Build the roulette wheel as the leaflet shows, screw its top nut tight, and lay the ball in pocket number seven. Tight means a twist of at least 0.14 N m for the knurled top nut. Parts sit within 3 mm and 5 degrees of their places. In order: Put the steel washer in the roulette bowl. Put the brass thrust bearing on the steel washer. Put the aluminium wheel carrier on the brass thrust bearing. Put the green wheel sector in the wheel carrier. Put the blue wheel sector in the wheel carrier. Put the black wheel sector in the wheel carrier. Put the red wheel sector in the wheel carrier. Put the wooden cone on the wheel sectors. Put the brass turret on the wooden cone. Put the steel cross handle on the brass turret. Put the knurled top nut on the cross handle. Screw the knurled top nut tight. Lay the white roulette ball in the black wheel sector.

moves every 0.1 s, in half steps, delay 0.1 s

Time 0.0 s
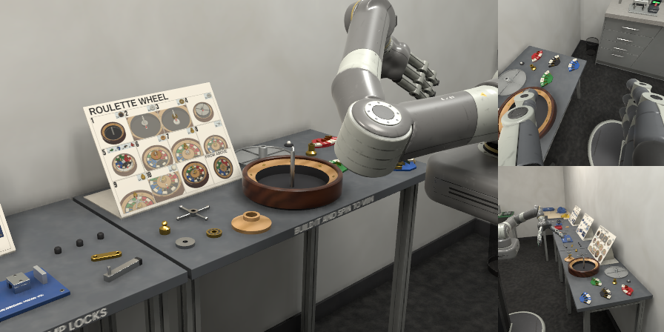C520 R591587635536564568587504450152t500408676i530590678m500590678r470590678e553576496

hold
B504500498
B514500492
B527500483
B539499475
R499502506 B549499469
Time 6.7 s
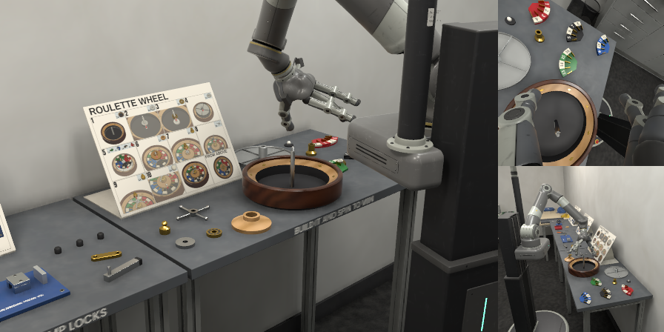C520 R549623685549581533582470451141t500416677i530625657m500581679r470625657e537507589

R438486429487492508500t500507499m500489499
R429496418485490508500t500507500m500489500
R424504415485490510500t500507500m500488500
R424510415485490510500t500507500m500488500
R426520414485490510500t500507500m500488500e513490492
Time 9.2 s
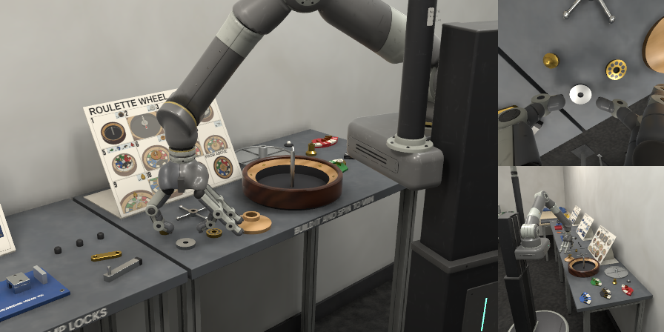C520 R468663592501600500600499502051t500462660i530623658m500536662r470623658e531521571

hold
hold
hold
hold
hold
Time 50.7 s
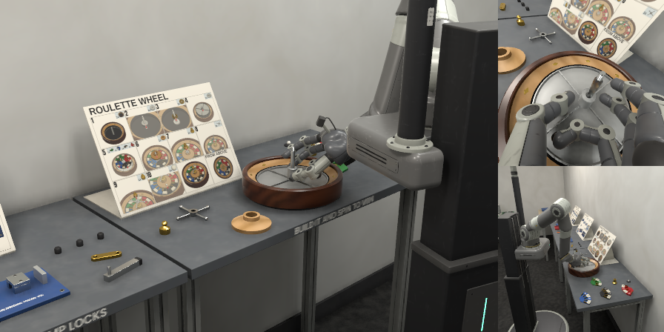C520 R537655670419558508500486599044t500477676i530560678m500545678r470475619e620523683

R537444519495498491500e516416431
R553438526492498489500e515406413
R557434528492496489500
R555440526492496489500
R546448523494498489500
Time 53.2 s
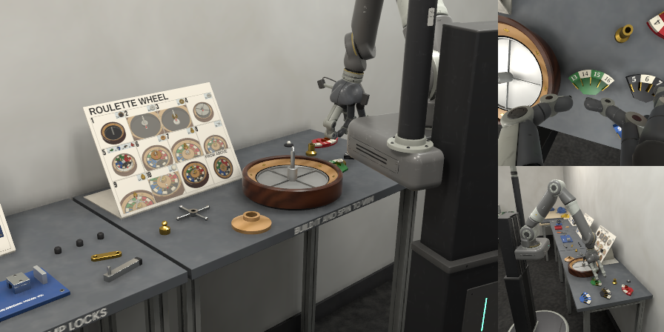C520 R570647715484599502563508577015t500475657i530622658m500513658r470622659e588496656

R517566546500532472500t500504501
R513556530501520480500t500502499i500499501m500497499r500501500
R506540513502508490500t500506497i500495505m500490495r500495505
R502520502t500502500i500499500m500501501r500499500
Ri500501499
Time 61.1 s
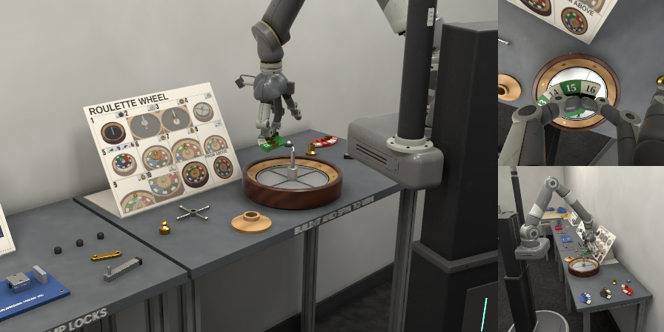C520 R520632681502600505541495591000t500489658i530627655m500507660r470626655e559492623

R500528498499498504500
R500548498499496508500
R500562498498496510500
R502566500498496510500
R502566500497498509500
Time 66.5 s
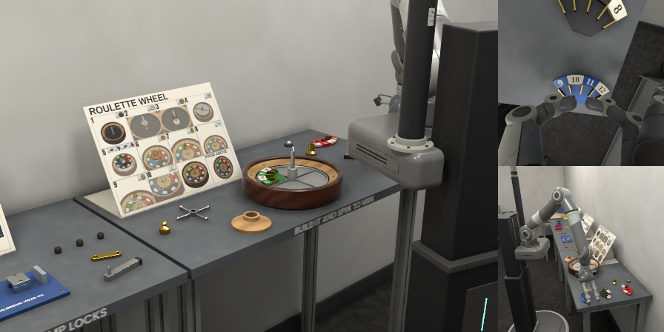C520 R622659724502600502564497577013t500481658i530625657m500517660r470625657e598508672

hold
hold
hold
hold
hold
R500510500
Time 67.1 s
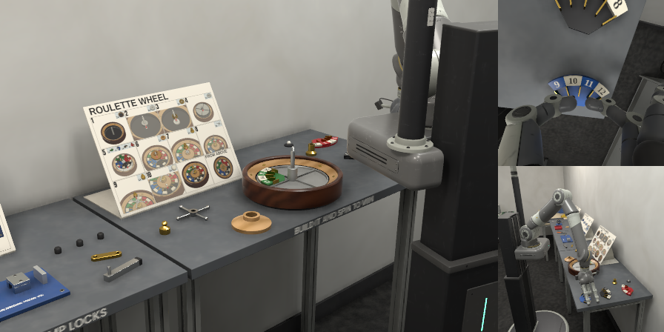C520 R623661725502600503565496576013t500481658i530625657m500517660r470625657e599509673

R500520500
R500526500
R498528500
R498524500
R500516500
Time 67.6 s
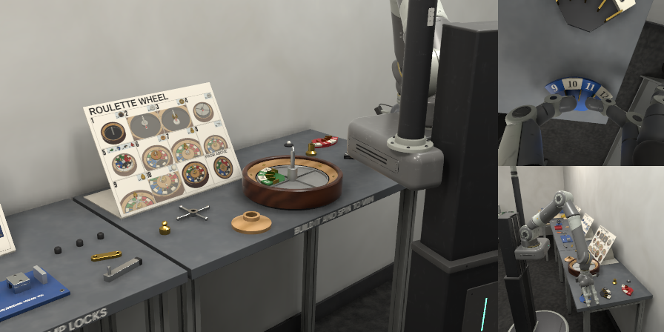C520 R623666725503600503565496576013t500481658i530625657m500517660r470625657e600513676

R500508498
hold
hold
hold
Rt500504501m500495500
hold
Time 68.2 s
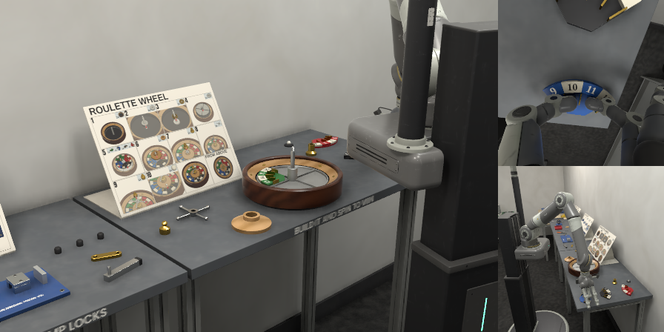C520 R623668725502600503565496576012t500482657i530625657m500517660r470625657e600514677

Rt500504501m500495500
Rt500503501m500495500
Rt500503500m500495500
Rt500503500m500495500
Rt500504500
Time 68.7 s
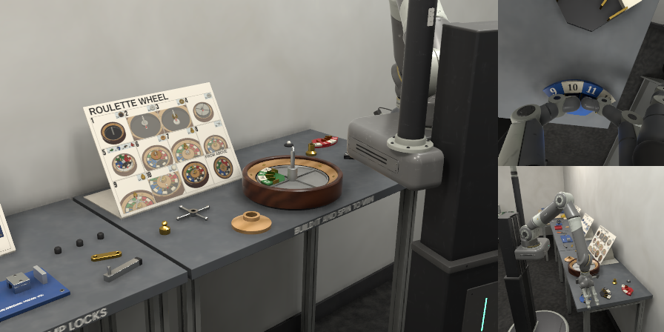C520 R623668725502600503565496576000t500487658i530625657m500510660r470625657e600514677

Rt500501499m500497498
Rt500505497i500497503m500490494r500497502
Rt500509494i500494506m500483489r500494505
R500496500t500512492i500491508m500479485r500493506
R500486500i500491508m500480486r500492506
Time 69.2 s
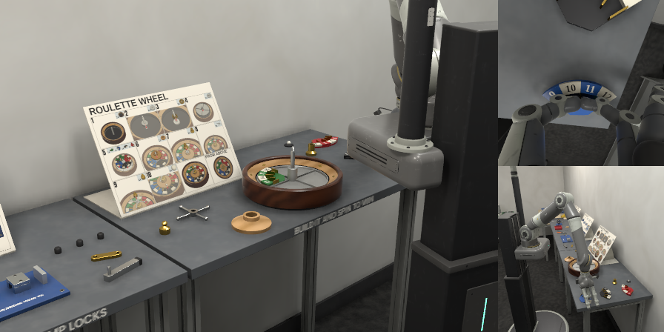C520 R623669724502600503565496576000t500488657i530621660m500507660r470621660e600514677

R500478500t500513492i500491507m500479486r500492506e486488488
R500470500i500493505r500492506e485482484
R498470500i500495503r500492505
R502474502i500497502r500492505
R500484500i500496502r500492505
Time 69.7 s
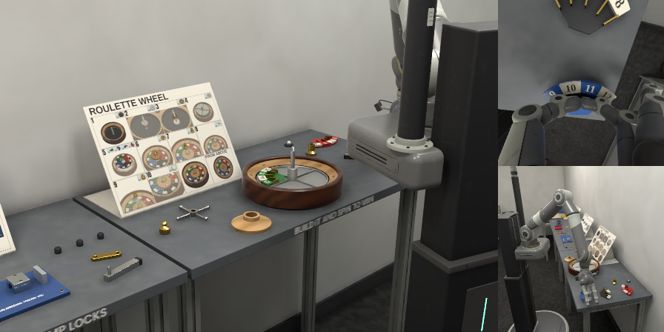C520 R623662725502600503565496576000t500489658i530609670m500507660r470608670e598510674

Ri500495503r500492504
hold
Ri500495502r500496502
Rr500495502
Ri500512492r500513493
Ri500513492r500513493
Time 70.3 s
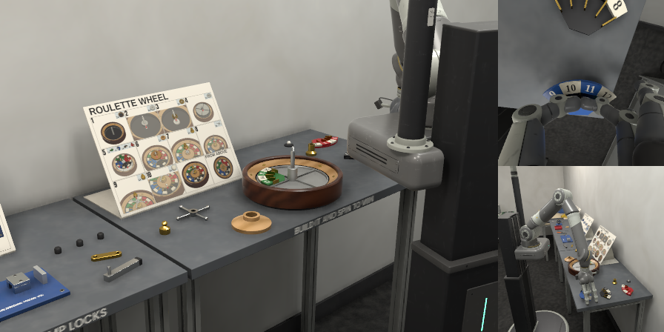C520 R623661725503600503565496576000t500489658i530601674m500507660r470598675e598509673

Ri500512492r500513492
Ri500512491r500511492
Ri500512491r500511491
Ri500510492r500512491
Rr500509492
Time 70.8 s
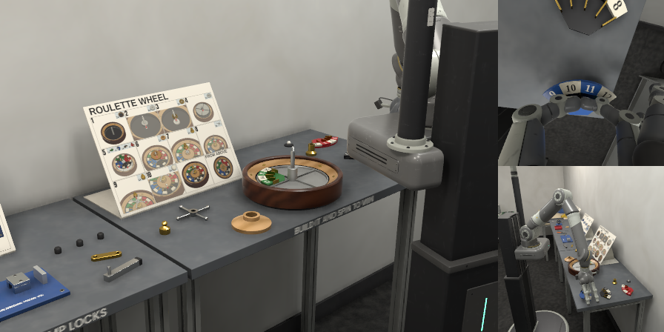C520 R623661725503600503565496576000t500489658i530622660m500507660r470617663e598509673

Ri500503497r500506495
Ri500502498
hold
Ri500502498
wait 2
R497486496500496500500
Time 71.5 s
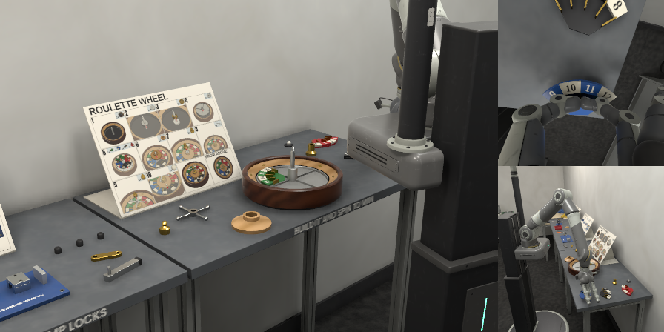C520 R623661725503600503565496576000t500489658i530627655m500507660r470626655e598509673

R491470491500492500500
R473458480500480500500
R454456465500466500500
R434456452500452498500
R422458441500442498500
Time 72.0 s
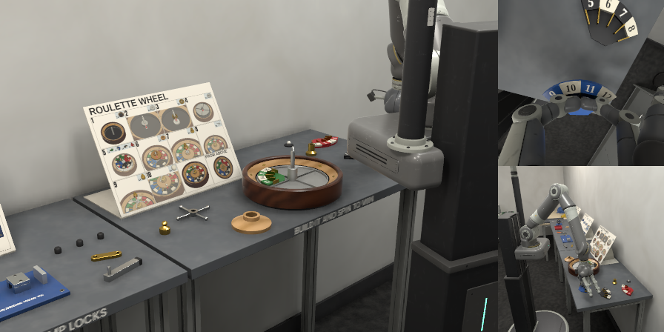C520 R615651719502600504548495588000t500489658i530627655m500507660r470626655e596502665

R416460438500438500500
R415460436498438500500
R417462436498438500500
R415462436498438500500
R416462438498438500500
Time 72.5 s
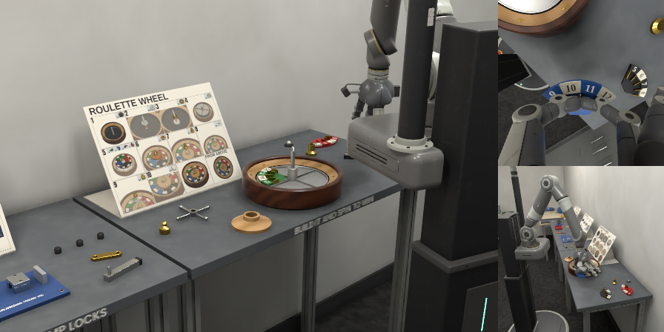C520 R592640701500600506490494599000t500489658i530627655m500507660r470626655e593489646

R416462438498438500500
R415462436498438500500
R415464436498438500500
R413468436498438500500
R413474436498438500500
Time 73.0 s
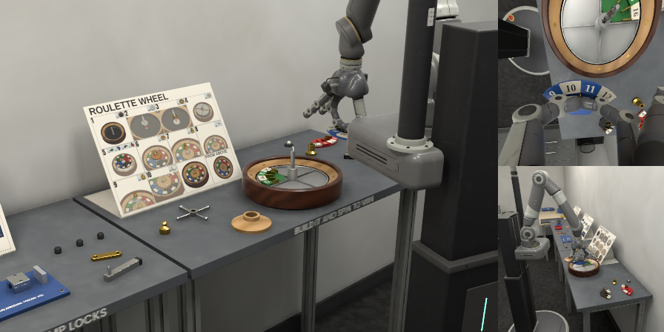C520 R569630684497600505435495576000t500489658i530627655m500507660r470626655e593481629

R411480435498438500500
R411486435498438500500
R411496435498438502500
R414504438498442502500
R427514447498452500500
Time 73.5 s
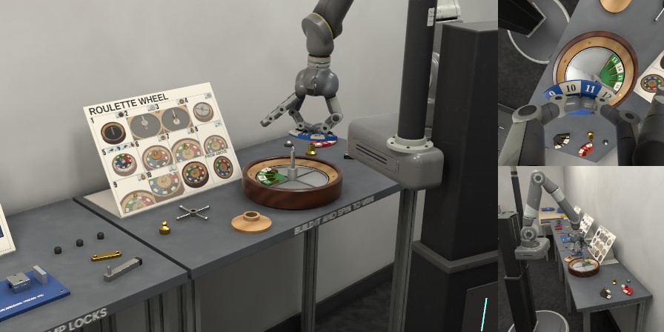C520 R545626665496600502403495526000t500489658i530627655m500507660r470626655e592479621

R443522458498462500500
R466526475498476502500
R486524490498490502500
R496514499
hold
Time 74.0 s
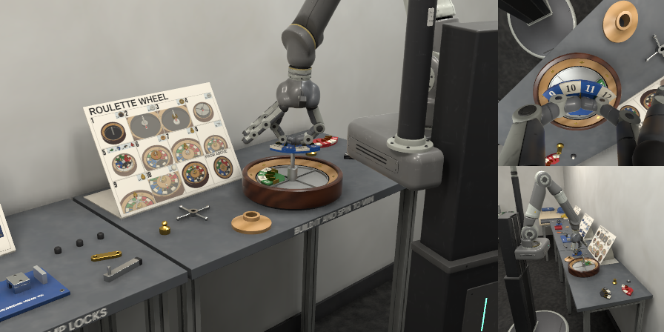C520 R534632657496600500400496501000t500489658i530627655m500507660r470626655e584482625

hold
hold
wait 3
R500498502
hold
hold
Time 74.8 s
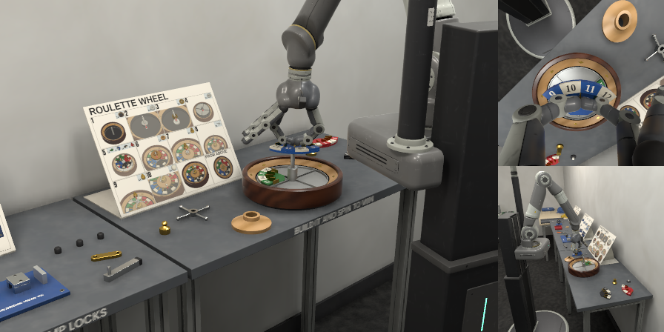C520 R534632658495600500400495501000t500489658i530627655m500507660r470626655e584482625

hold
R500514500498500500500
R500530500496500499500
R500548500494500499500
R500560500494500499500
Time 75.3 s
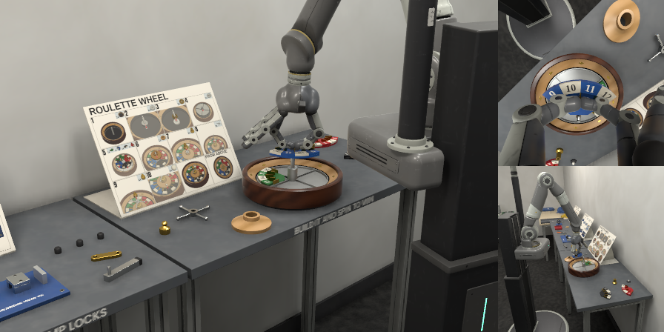C520 R534637658496600498400496501000t500489658i530627655m500507660r470626655e582484629

R502566500494500499500
R502566500494500499500
R500558500494500501500
R500548500496500501500
R502532500
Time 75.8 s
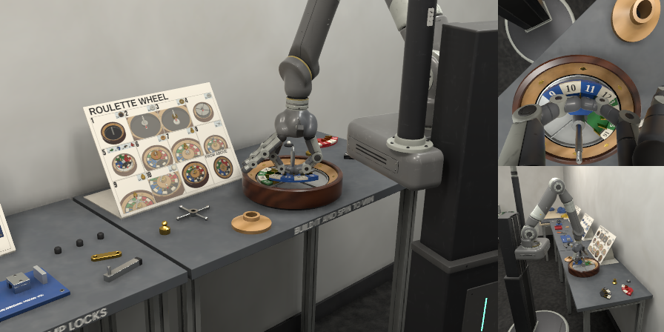C520 R534654658497600491400497502000t500489658i530627655m500507660r470626655e572494643

R500520500
R500510502
R501504506
R501502504506500501500
R502504498512500502500
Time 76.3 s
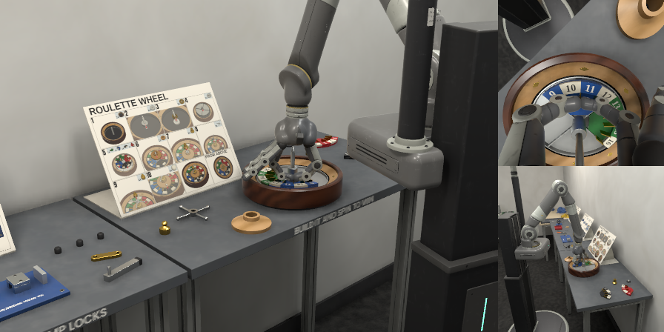C520 R534658658496600492400497502000t500489658i530627655m500507660r470626655e568497648

R501504496512500502500m500478485
R499502496509500503500
hold
R502500500502500500500
R500500500
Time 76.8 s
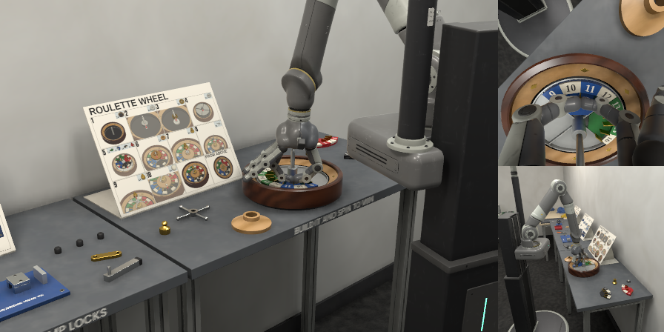C520 R534659658494600500400495501000t500489658i530627655m500507661r470626655e565496642

hold
hold
hold
Rt500493501i500498502m500509500r500498501
Rt500492501m500510500
R502500500t500492501
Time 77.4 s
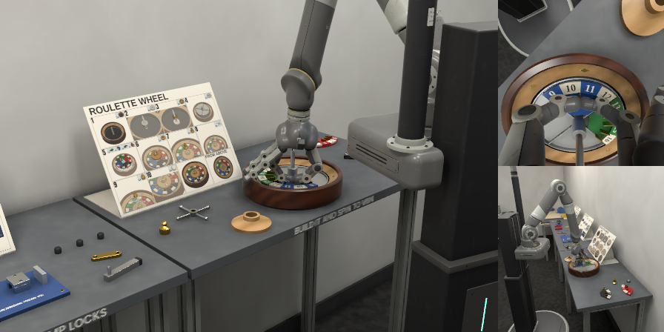C520 R534659658495600500400495501000t500487658i530626656m500509660r470625657e564496642

Rt500495500
Rm500502500
hold
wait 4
R500484500
R500466500
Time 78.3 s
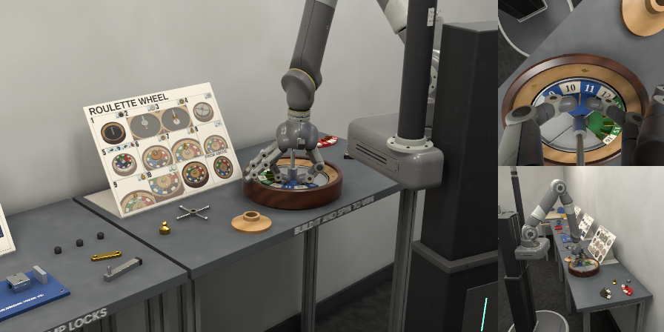C520 R534659658495600500400495501013t500481658i530625657m500517660r470624656e564496642

R502442502t500501500
R505424507500498500500
R519418529500494500500
R537420553500492500500
R548430574500488498500
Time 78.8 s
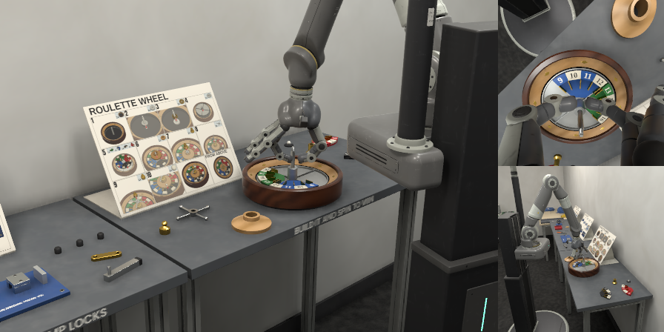C520 R536643661494600501400494499012t500482658i530625657m500517660r470624656e578487634

R554440585498486498500
R556456588498486498500
R561470594500486498500e524500514
R563488595500486498500
R561506596500486498500
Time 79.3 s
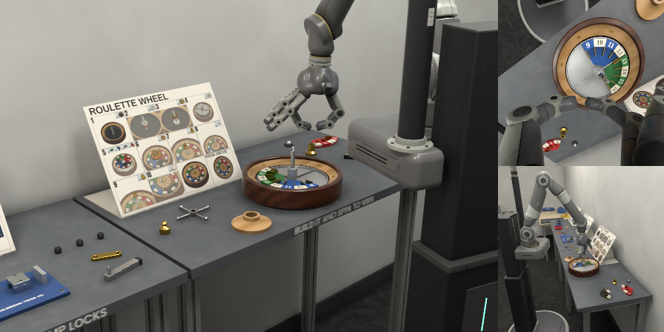C520 R550628683495600499401495486012t500482658i530625657m500517660r470624656e592483633

R561526594502486498500
R561536592502486500500
R560540590502486500500
R560542588502486500500
R558544588502486500500
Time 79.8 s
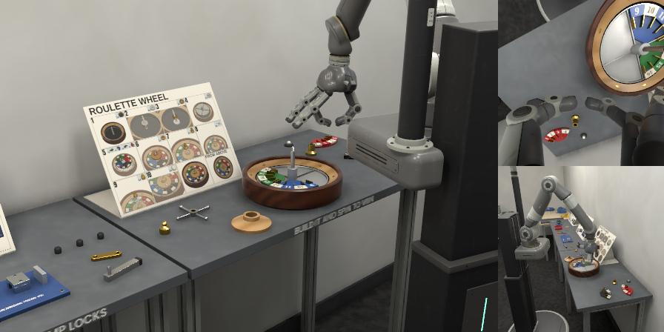C520 R567635709495600498404495472012t500482658i530625657m500517660r470624656e596491651

R558542588502488500500
R558542588502488500500
R558542588502486500500
R556544585502486500500
R551544579502488500500
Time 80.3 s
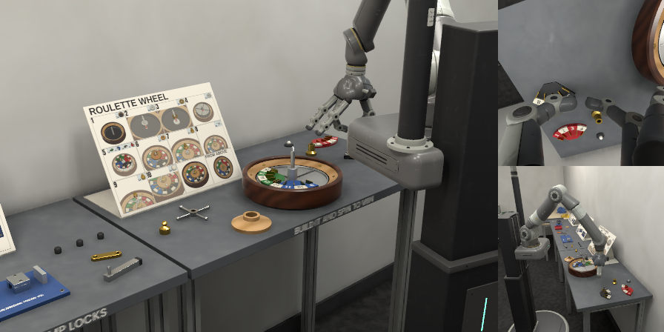C520 R583647733496600497409495460012t500482658i530625657m500517660r470624656e604505670

R543546566502490500500
R532546552502492500500
R519540529
R506528511
R500514502
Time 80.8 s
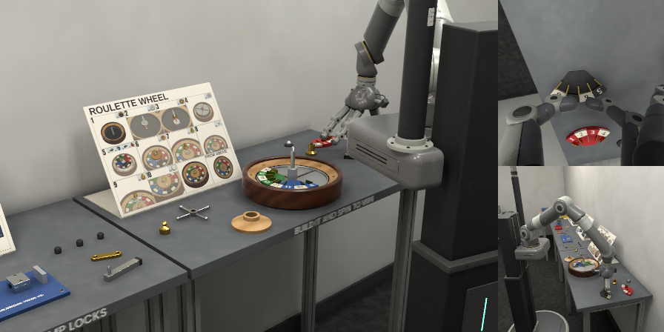C520 R594659749496600497412495452012t500482658i530625657m500517660r470624656e610521682

hold
hold
hold
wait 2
R498498498
hold
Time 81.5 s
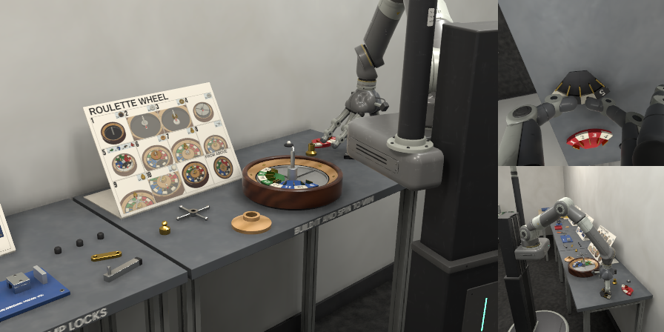C520 R594661750496600498412495452012t500482658i530625657m500517660r470624656e610522683

hold
hold
R500510500
R500520500
R500528500
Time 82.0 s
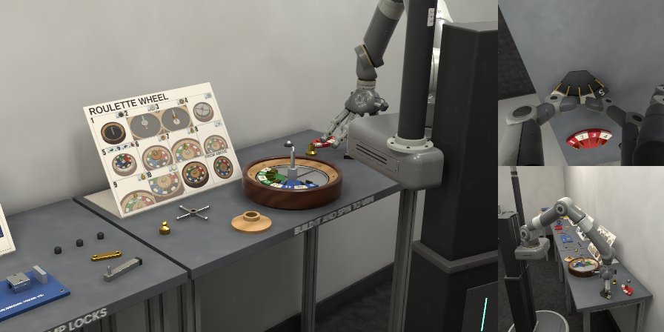C520 R594662750496600498412495452012t500482658i530625657m500517660r470624656e609522683

R500530500
R500524500
R500516500
hold
hold
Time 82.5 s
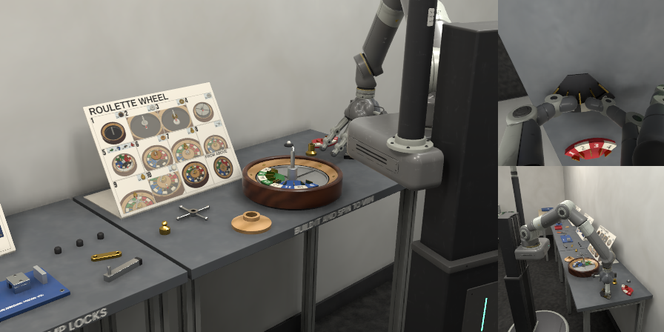C520 R593668750496600498412495452012t500482658i530625657m500517660r470624656e609526686

Rt500499501
hold
Rt500503501m500495500
Rt500504501
Rm500495500
Rt500504500m500495500
Rt500504500m500495500
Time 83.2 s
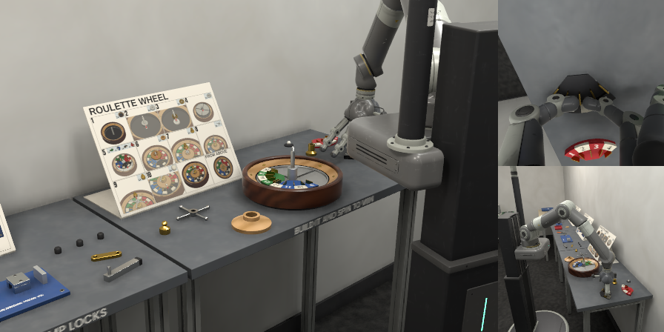C520 R594668750496600498412495452004t500485658i530625657m500512660r470624656e609526686

Rt500504500m500495500
Rt500501500
Rt500502498i500499501m500495497r500500501
Rt500504497i500495504m500492495r500497503
Rt500509494i500493506m500485490r500493506
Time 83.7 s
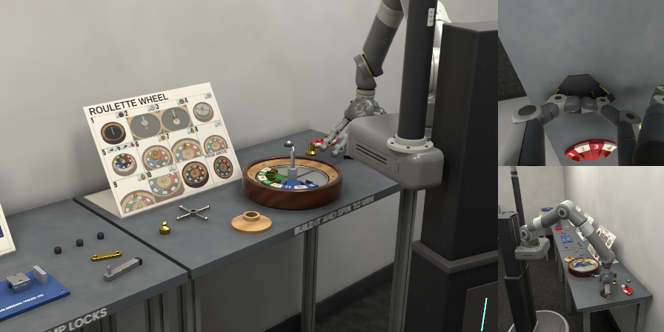C520 R594668750496600498412495452000t500488658i530624657m500508661r470625656e609526686

Rt500513492i500492506m500479486r500493506
R500492500i500492506r500492506
R500482500i500492506r500492506
R500472500i500492505m500479485r500492506
R500468500t500513491i500492505r500492505
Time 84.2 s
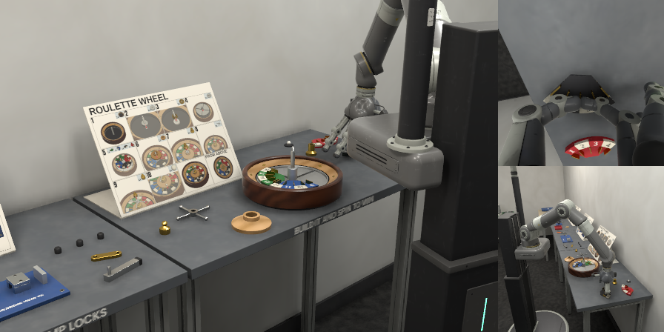C520 R594666750496600498412495452000t500489658i530612667m500507660r470613666e609525685

R500470500i500492505r500492505
R500480498i500492505r500492505
R500490500i500492505r500492505
R500496500i500494503r500492504
Ri500497501r500495502
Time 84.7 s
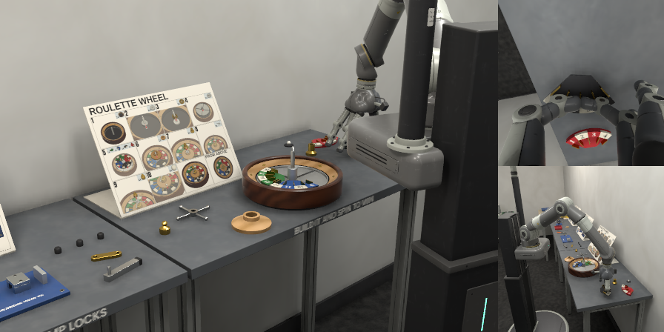C520 R594661750496600498412495452000t500489658i530600674m500507660r470601674e610521683

Rr500497501
Ri500508495r500509495
R500500500i500513493r500513493
Ri500513492r500513493
Ri500512492r500512492
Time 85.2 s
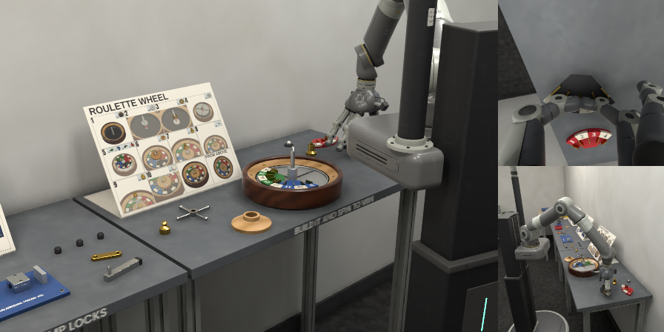C520 R594661750496600498412495452000t500489658i530607670m500507660r470607670e610521683

Ri500512491r500512491
Ri500512491r500511491
Ri500509492r500510491
Ri500506495r500507494
hold
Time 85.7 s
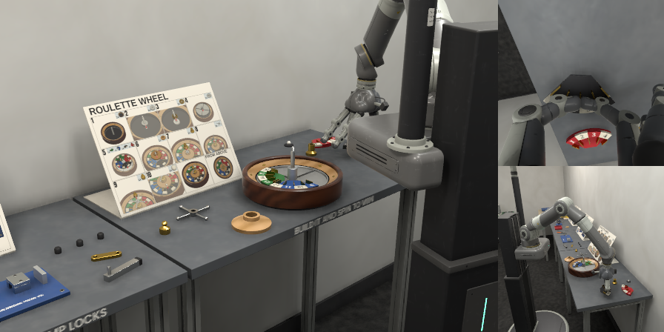C520 R594661750496600498412495452000t500489658i530623658m500507660r470624658e610521683

hold
R497484496500502500500
R494468489500508500500i500500499
R483456470500524500500i500501499
R470450450500540500500i500501499e465440455
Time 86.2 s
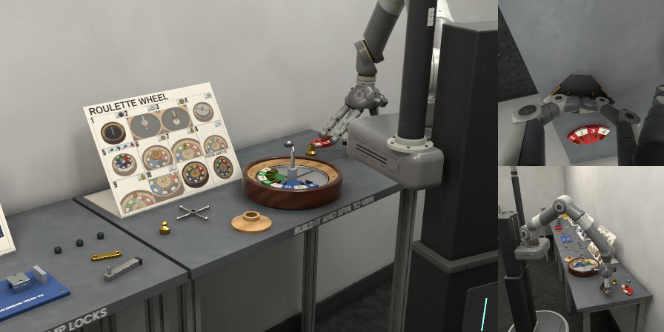C520 R593656748496600498410495457000t500489658i530625656m500507660r470627655e609518681

R459448429500556500500
R451448417500566500500
R450450411500570500500
R450450411498572500500
R448452411498572500500
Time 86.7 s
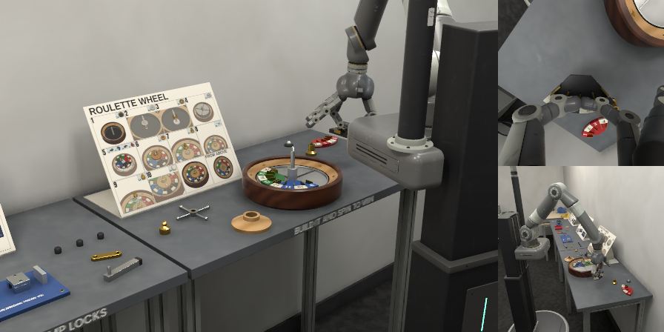C520 R581642727495600502401495514000t500489658i530627655m500507660r470627655e598500664

R447452409498572500500
R447454407498572500500
R447456409498572500500
R448464413498570500500
R449472417498566500500
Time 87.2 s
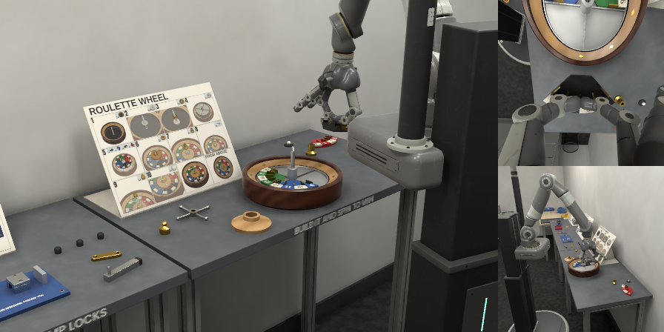C520 R566630702497600505433494574000t500489658i530627655m500507660r470627655e588486639

R451482419498562500500
R453492418498560500500
R456502422498556500500
R459514431498550500500
R470524448498540500500
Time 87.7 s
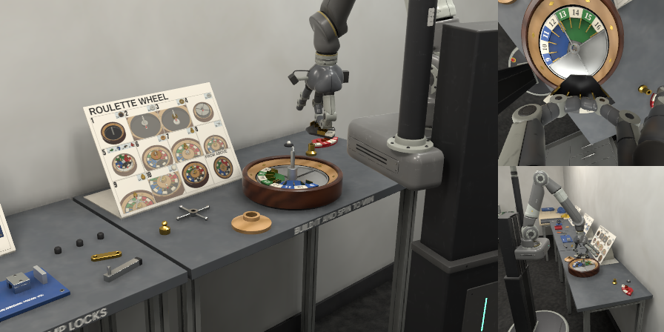C520 R553627679499600506485494599000t500489658i530627655m500507660r470627655e586481623

R484528472500522500500
R494522489500508500500
R498510498
R500502500
hold
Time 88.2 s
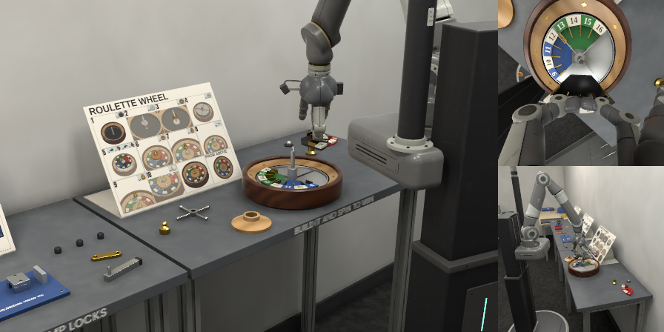C520 R550632674500600506500494600000t500489658i530627655m500507660r470627655e581482622

hold
R500514500500500498500
R500530500499500496500
R498548502497500494500
R500560502497500492500
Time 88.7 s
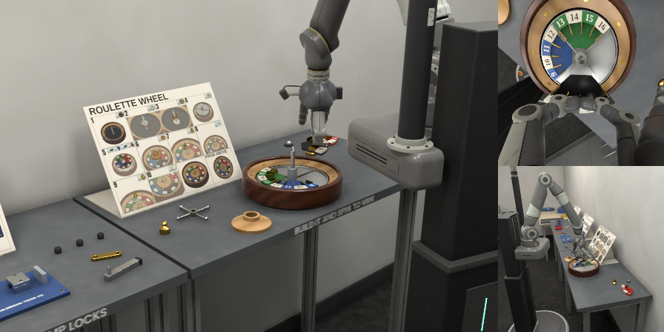C520 R550637674502600505500495600000t500489658i530627655m500507660r470627655e578484624

R500566500499500492500
R498564500499500494500
R500556500499500496500
R502548500500500498500
R500534500
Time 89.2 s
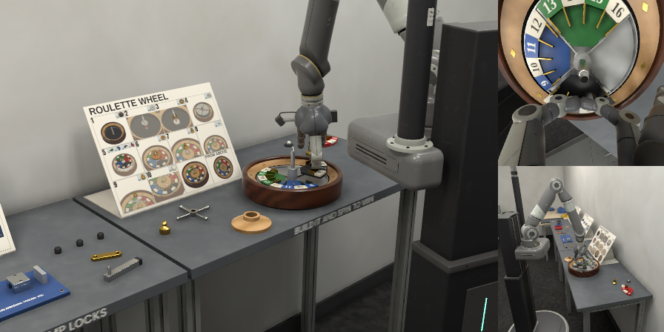C520 R550654674509600503500497600000t500489658i530627655m500507660r470627655e563494635

R498520500
R498508500
R498504500
R500504500501500506500
R502504500504500512500
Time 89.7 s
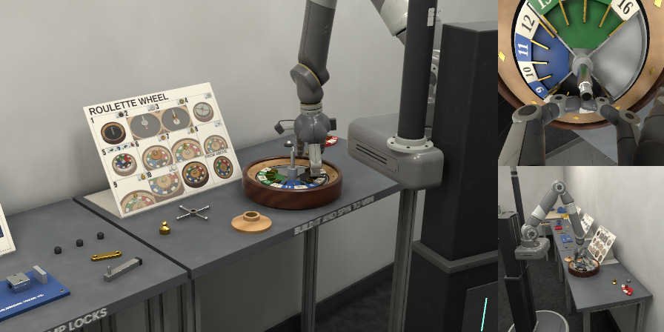C520 R550659674508600503500497600000t500489658i530627655m500507660r470627655e559498639

R504504499504500512500
R504502497502500510500
R500500498501502506500
R500500498500506502500
R499500496500508500500
